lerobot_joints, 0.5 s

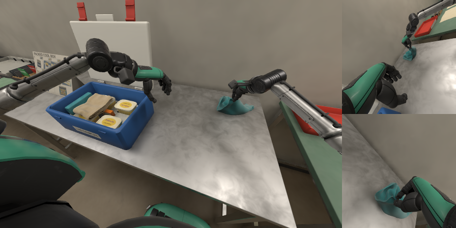R joints 66 28 -56 78 40 -60 25, 675 -105 963, 17 0 -98, 94 29 17, 0, tips 15 39 125, 16 52 126, 7 45 63, -10 43 56, -22 42 51. L joints 42 79 -24 132 80 -58 15, 439 196 1078, 17 -12 -98, -80 56 -20, 44, tips 15 -17 124, 21 -76 125, 4 -76 125, -12 -77 122, -28 -79 109. Torso joints 276. Base. Head 20 40. Camera 120 29 1333, 66 26 -71, 34 -94 -3
{"right_j1.pos": 66.5, "right_j2.pos": 27.9, "right_j3.pos": -55.6, "right_j4.pos": 78.5, "right_j5.pos": 39.6, "right_j6.pos": -60.4, "right_j7.pos": 24.9, "right_grip.pos": 0, "right_thumb_x.pos": 14.9, "right_thumb_y.pos": 39.0, "right_thumb_z.pos": 125.2, "right_index_x.pos": 16.5, "right_index_y.pos": 52.0, "right_index_z.pos": 125.8, "right_middle_x.pos": 6.6, "right_middle_y.pos": 44.8, "right_middle_z.pos": 63.1, "right_ring_x.pos": -10.0, "right_ring_y.pos": 43.0, "right_ring_z.pos": 55.7, "right_little_x.pos": -21.9, "right_little_y.pos": 41.7, "right_little_z.pos": 50.8, "left_j1.pos": 41.8, "left_j2.pos": 78.7, "left_j3.pos": -23.9, "left_j4.pos": 132.3, "left_j5.pos": 80.2, "left_j6.pos": -58.4, "left_j7.pos": 15.1, "left_grip.pos": 46, "left_thumb_x.pos": 15.4, "left_thumb_y.pos": -17.3, "left_thumb_z.pos": 124.1, "left_index_x.pos": 20.9, "left_index_y.pos": -76.0, "left_index_z.pos": 125.1, "left_middle_x.pos": 3.9, "left_middle_y.pos": -76.1, "left_middle_z.pos": 125.0, "left_ring_x.pos": -12.4, "left_ring_y.pos": -76.7, "left_ring_z.pos": 121.8, "left_little_x.pos": -27.8, "left_little_y.pos": -78.9, "left_little_z.pos": 109.2, "t1.pos": 276.1, "forward.pos": 0.0, "left.pos": 0.0, "turn_left.pos": 0.0, "pan.pos": 20.1, "tilt.pos": 39.9}

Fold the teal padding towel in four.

{"right_j1.pos": 68.1, "right_j2.pos": 33.2, "right_j3.pos": -51.6, "right_j4.pos": 88.3, "right_j5.pos": 45.4, "right_j6.pos": -65.7, "right_j7.pos": 29.5, "right_grip.pos": 0, "right_thumb_x.pos": 17.9, "right_thumb_y.pos": 65.7, "right_thumb_z.pos": 114.3, "right_index_x.pos": 21.5, "right_index_y.pos": 27.8, "right_index_z.pos": 114.7, "right_middle_x.pos": 6.6, "right_middle_y.pos": 44.6, "right_middle_z.pos": 63.2, "right_ring_x.pos": -10.1, "right_ring_y.pos": 43.2, "right_ring_z.pos": 55.6, "right_little_x.pos": -21.6, "right_little_y.pos": 41.7, "right_little_z.pos": 50.8, "left_j1.pos": 41.9, "left_j2.pos": 78.7, "left_j3.pos": -23.8, "left_j4.pos": 132.3, "left_j5.pos": 80.3, "left_j6.pos": -58.5, "left_j7.pos": 15.1, "left_grip.pos": 46, "left_thumb_x.pos": 15.4, "left_thumb_y.pos": -17.0, "left_thumb_z.pos": 124.1, "left_index_x.pos": 20.8, "left_index_y.pos": -76.1, "left_index_z.pos": 125.1, "left_middle_x.pos": 4.0, "left_middle_y.pos": -76.1, "left_middle_z.pos": 125.0, "left_ring_x.pos": -12.4, "left_ring_y.pos": -76.7, "left_ring_z.pos": 121.7, "left_little_x.pos": -27.8, "left_little_y.pos": -79.1, "left_little_z.pos": 109.2, "t1.pos": 275.3, "forward.pos": 0.0, "left.pos": -0.2, "turn_left.pos": 0.0, "pan.pos": 20.1, "tilt.pos": 39.9}
